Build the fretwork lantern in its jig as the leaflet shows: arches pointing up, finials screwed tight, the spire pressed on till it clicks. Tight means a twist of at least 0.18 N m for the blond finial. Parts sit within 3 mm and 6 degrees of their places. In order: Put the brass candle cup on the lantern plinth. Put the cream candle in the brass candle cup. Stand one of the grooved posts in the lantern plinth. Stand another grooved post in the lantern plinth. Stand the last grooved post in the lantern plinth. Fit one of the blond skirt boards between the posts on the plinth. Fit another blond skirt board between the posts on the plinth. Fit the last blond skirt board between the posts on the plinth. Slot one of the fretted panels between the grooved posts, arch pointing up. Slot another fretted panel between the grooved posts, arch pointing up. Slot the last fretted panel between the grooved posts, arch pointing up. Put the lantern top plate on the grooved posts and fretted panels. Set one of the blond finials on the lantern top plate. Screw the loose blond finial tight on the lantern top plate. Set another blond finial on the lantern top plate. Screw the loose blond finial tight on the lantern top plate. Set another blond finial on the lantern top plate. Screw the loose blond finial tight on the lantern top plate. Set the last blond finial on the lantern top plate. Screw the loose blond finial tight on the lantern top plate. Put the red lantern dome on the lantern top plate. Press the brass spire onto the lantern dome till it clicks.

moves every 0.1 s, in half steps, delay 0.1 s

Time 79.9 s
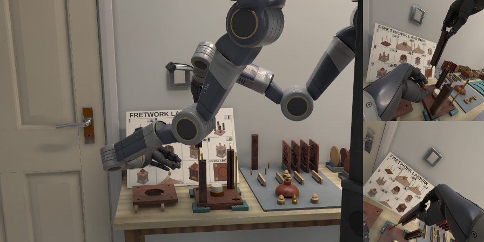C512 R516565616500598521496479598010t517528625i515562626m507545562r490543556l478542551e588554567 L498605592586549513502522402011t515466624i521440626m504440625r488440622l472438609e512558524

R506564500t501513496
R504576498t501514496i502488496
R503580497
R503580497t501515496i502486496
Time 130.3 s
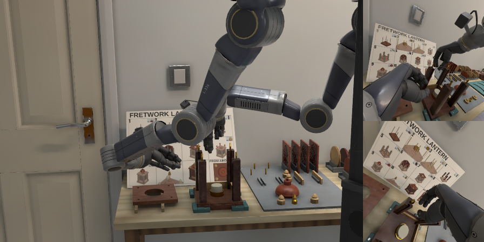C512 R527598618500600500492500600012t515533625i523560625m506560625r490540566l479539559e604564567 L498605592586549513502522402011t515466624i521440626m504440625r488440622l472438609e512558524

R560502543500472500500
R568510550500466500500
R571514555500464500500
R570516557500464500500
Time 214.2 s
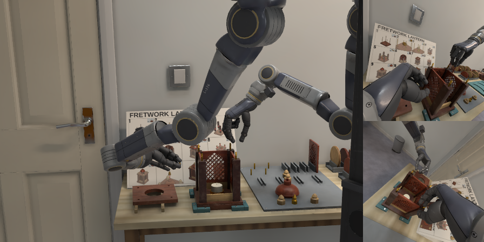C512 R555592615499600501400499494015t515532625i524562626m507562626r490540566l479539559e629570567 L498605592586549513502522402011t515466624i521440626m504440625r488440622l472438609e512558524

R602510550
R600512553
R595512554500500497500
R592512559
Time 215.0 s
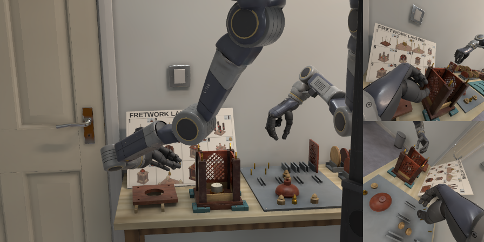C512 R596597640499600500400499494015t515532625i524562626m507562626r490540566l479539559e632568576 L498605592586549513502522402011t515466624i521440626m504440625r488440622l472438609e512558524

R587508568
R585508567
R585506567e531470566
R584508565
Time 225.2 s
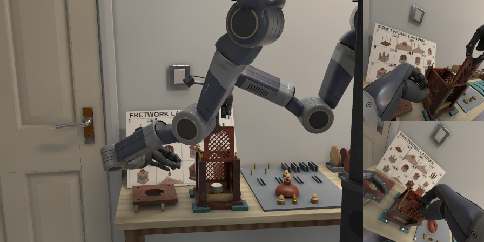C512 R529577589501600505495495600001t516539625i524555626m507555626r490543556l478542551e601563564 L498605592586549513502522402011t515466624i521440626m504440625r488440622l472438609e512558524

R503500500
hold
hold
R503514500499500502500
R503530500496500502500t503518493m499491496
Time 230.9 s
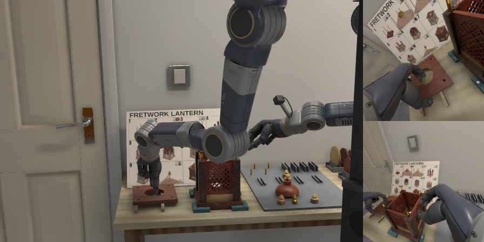C512 R560593596424565505491482598014t515532624i523561626m506562626r490540566l478539560e671558534 L479627597500600500511500401058t515490625i523417626m506417625r490460566l478461560e530568514

R517514499503496515500
R511512499501498508500 L500498497
R514514502501500508500
R513512500501500508500
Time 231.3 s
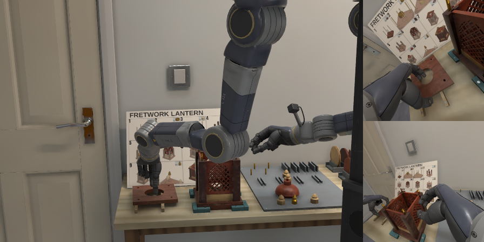C512 R563596596419558504491480598014t515532624i523561626m506562626r490540566l478539560e665555520 L479626597500600500511500401058t515490625i523417626m506417625r490460566l478461560e530568514

R510512498501498508500e422488429
R508510499501496508500e441494458
R512512502501498508500e458496478
R513530503502500510500e464502490
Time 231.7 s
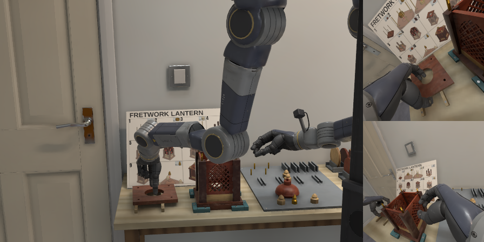C512 R564599596415553503491479597014t515532624i523561626m506562626r490540566l478539560e652553509 L479626597500600500511500401058t515490625i523417626m506417625r490460566l478461560e530568514

R513546503502500510500e462510499
R510534503e473510504
R506512500500500503500
hold
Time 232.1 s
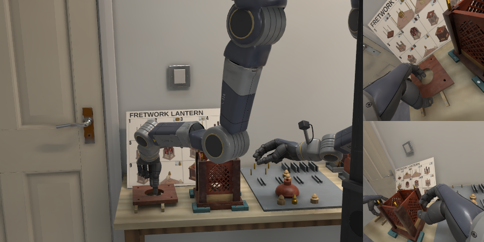C512 R566605597413549504492478597014t515532624i523561626m506562626r490540566l478539560e646554509 L479626597500600500511500401058t515490625i523417626m506417625r490460566l478461560e530568514

hold
hold
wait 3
L500500500
R500500497 L499500502
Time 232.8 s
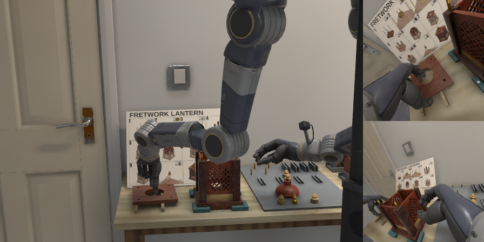C512 R566605596413549504492478597014t515532624i523561626m506562626r490540566l478539560e646554509 L479626597500600500511500401058t515490625i523417626m506417625r490460566l478461560e530568514

hold
hold
hold
L503514500
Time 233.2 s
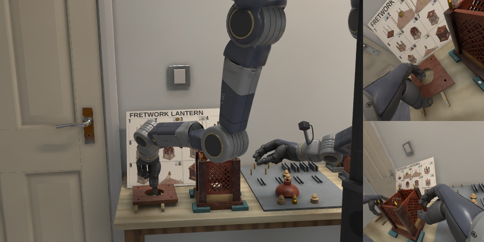C512 R566605596413549504492478597014t515532624i523561626m506562626r490540566l478539560e646554509 L479627597500600500511500401058t515490625i523417626m506417625r490460566l478461560e530568514

L503528500500498500500
L503532500
L501532498
L501528498
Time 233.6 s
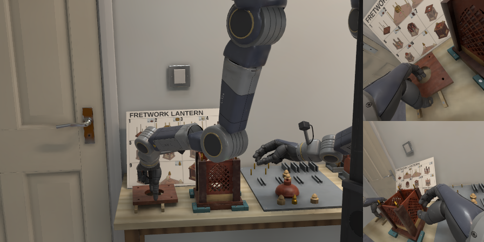C512 R566605596413549504492478597014t515532624i523561626m506562626r490540566l478539560e646554509 L479633597501600500512500401058t515490625i523417626m506417625r490460566l478461560e529567515

L500524500
hold
L503502500
hold
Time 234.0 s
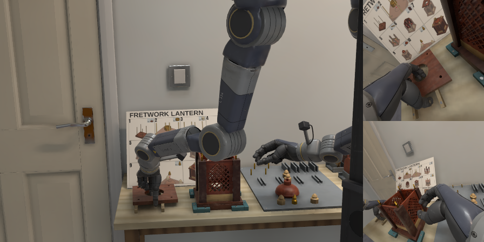C512 R566605596413549504492478597014t515532624i523561626m506562626r490540566l478539560e646554509 L479637597500600500512500401058t515490625i523417626m506417625r490460566l478461560e529567516

hold
hold
Lt500495500i500505500m500505500
hold
Li500505500m500505500
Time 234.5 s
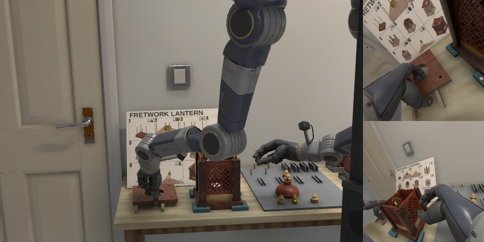C512 R566605596413549504492478597014t515532624i523561626m506562626r490540566l478539560e646554509 L479637597500600500512500401051t515486625i523420626m506420625r490460566l478461560e529567516

Lt500496500i500505500m500505500
Lt500496500i500505500m500505500
Lt500496500i500505500m500505500
Lt500496500i500506500m500505500
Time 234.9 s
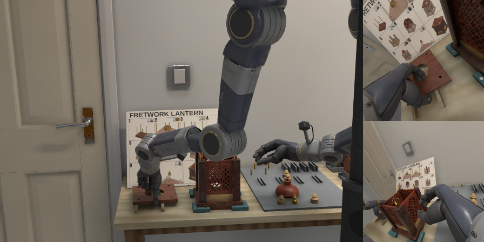C512 R566605596413549504492478597014t515532624i523561626m506562626r490540566l478539560e646554509 L479637597500600500512500401041t515482625i523426626m506426625r490460566l478461560e529567516

Lt500495500i500506500m500505500
Lt500499500i500501500m500501500
Lt501485497i499506498m500506498r500500499l501500498
Lt502471492i499513496m500512495r500500497
Lt503463487i498518495m500517493l501500497
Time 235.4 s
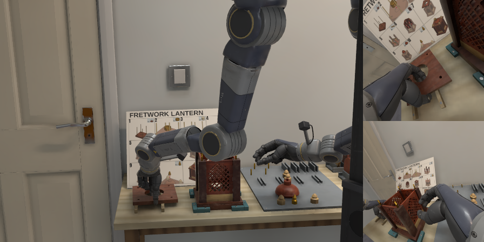C512 R566605596413549504492478597014t515532624i523561626m506562626r490540566l478539560e646554509 L479637597500600500512500401036t515480624i523429625m506429625r490460564l479461558e529567516

Lr500500497
Lt503463487i498520495m499518493r500500497l501499497
Lt503464487r500500497
Lr500500497l500500498
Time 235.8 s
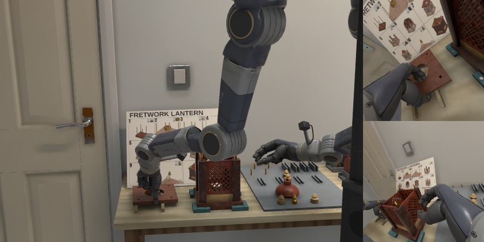C512 R566605596413549504492478597014t515532624i523561626m506562626r490540566l478539560e646554509 L479637597500600500512500401035t515479624i524429626m506429625r490460561l479460555e529567516

Lr500499497l500500498
hold
L503482500r500499498l500499498
L503452503
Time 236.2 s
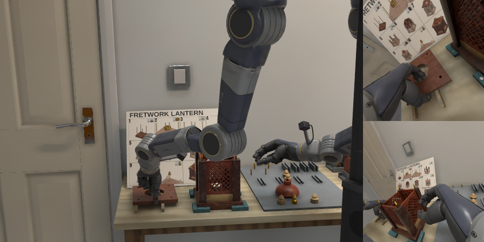C512 R566605596413549504492478597014t515532624i523561626m506562626r490540566l478539560e646554509 L479636597500600500512500401035t515479624i524429626m506429625r490459558l479460553e529567515

L503422503
L504404495t504464487r499499499l500499499
L508396491
L513394490
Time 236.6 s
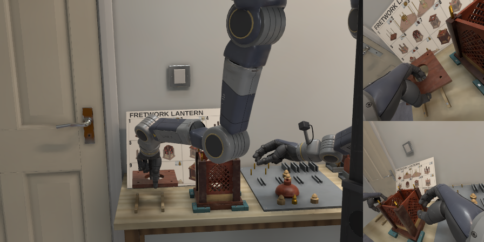C512 R566605596413549504492478597014t515532624i523561626m506562626r490540566l478539560e646554508 L480617597500600500512500401035t515479624i524429626m506429625r490458557l478459551e531568513

L523398485r500498499l500499499
L535406480500502500500
L545420475
L556440468
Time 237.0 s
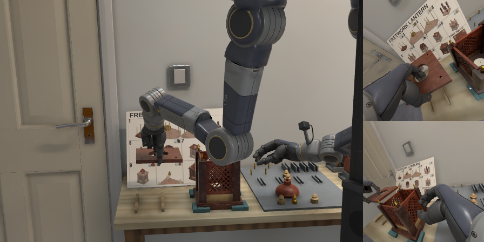C512 R566605596413549504492478597014t515532624i523561626m506562626r490540566l478539560e646554509 L486597593499600500511500401035t515479624i524429626m506429625r490457556l478458551e534569511

L568460463498502499500
L579474459
L588480467501504498500
L596478479501504498500
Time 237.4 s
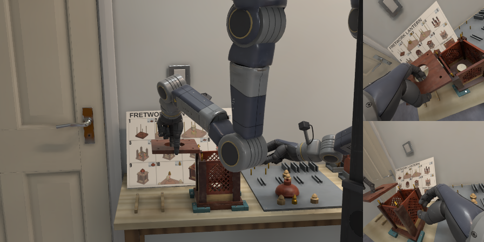C512 R566605596413549504492478597014t515532624i523561626m506562626r490540566l478539560e646554509 L503590585500600500510500400035t515479624i524429626m506429625r490457556l478458551e542571502

L599476495500504500500
L600476509498504499500
L594484519
L582500524501502498500
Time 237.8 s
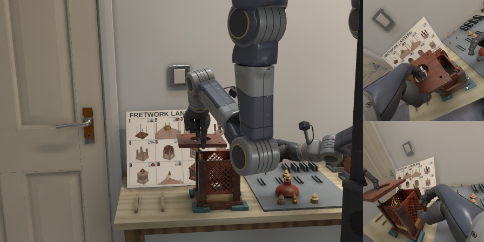C512 R566605596413549504492478597014t515532624i523561626m506562626r490540566l478539560e646554509 L524586587500600499507499400035t515479624i524429626m506429625r490457556l478458551e545571497

L560514519
R501498498 L536528510500502500500
L516526503
L506512500
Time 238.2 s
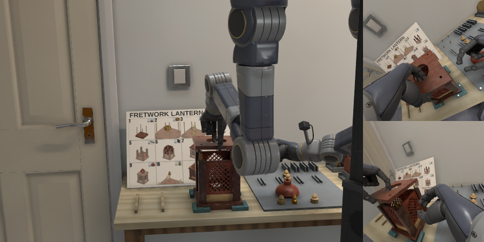C512 R566605596413549504492478597014t515532624i523561626m506562626r490540566l478539560e646554509 L533591590500600499506499400035t515479624i524429626m506429625r490457556l478458551e546571495

hold
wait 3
Lt505464487i497520494
hold
hold
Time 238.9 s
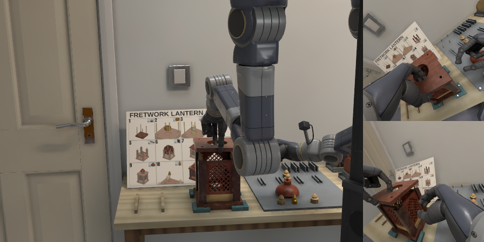C512 R566605596413549504492478597014t515532624i523561626m506562626r490540566l478539560e646554509 L533591590500600499506499400035t516479624i523429626m506429625r490457556l478458551e546571495

L501500498504500498500
L498504499507498495500
L497508497507498495500
L497508497
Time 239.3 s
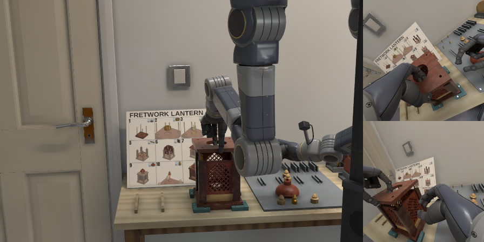C512 R566605596413549504492478597014t515532624i523561626m506562626r490540566l478539560e646554509 L532592590503600502507502400035t517479624i523429626m506429625r490457556l478458551e547571493

L498508499
L501506498
L501508498
L501498498
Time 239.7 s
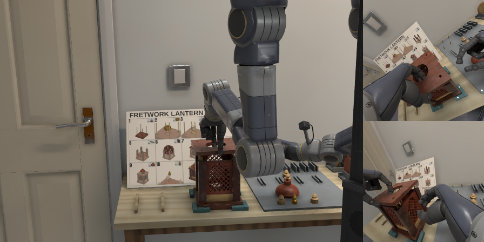C512 R566605596413549504492478597014t515532624i523561626m506562626r490540566l478539560e646554509 L532594590503600503507503400035t517479624i523429626m506429625r490457556l478458551e548571492

hold
Lt502463487m499517494
hold
hold
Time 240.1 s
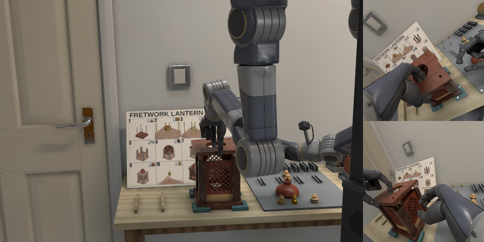C512 R566605596413549504492478597014t515532624i523561626m506562626r490540566l478539560e646554509 L532593590503600503507503400035t516479625i523429626m506429625r490457556l478458551e548571493

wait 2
L501496498
L501494498
L501492498500504500500
L503492500497508503500
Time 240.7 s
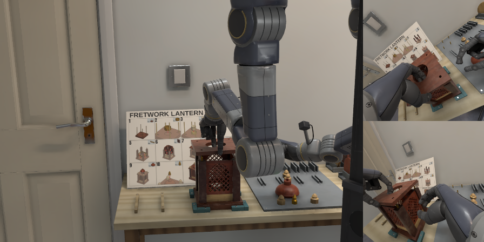C512 R566605596413549504492478597014t515532624i523561626m506562626r490540566l478539560e646554509 L532593590503600503507502400035t516479625i523429626m505429625r490457556l478458551e547571493

L501498498
L504504498
L501508498
L501510498
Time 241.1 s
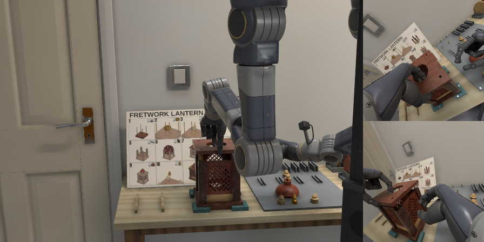C512 R566605596413549504492478597014t515532624i523561626m506562626r490540566l478539560e646554509 L532593590502600501503501400035t516479625i523429626m505429625r490457556l478458551e547571494

L500508497
L500508497
L501508498t502464487i499520494
L503510497
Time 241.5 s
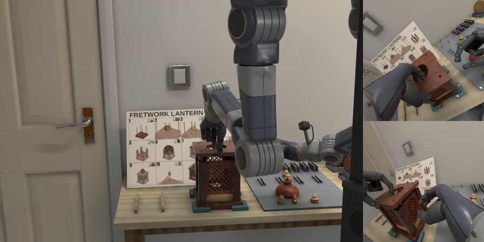C512 R566605596413549504492478597014t515532624i523561626m506562626r490540566l478539560e646554509 L532596590502600501504501400035t516479625i523429626m505429625r490457556l478458551e547571493

L501508498
L500506497
L501506498
L501508498
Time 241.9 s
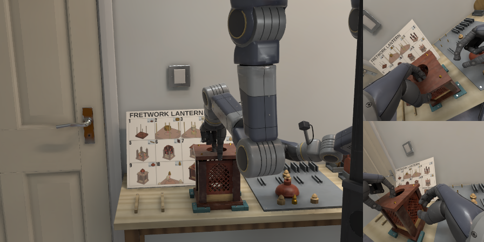C512 R566605596413549504492478597014t515532624i523561626m506562626r490540566l478539560e646554509 L532598590502600501504501400035t516479624i524429626m506429625r490457556l478458551e548571492

L501508498
L501508498
hold
L501498498
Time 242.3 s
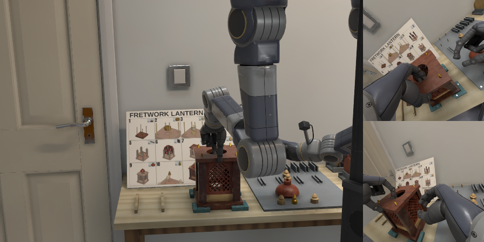C512 R566605596413549504492478597014t515532624i523561626m506562626r490540566l478539560e646554509 L532599590502600502504502400035t516479624i524429626m506429625r490457556l478458551e548571492

hold
hold
hold
hold
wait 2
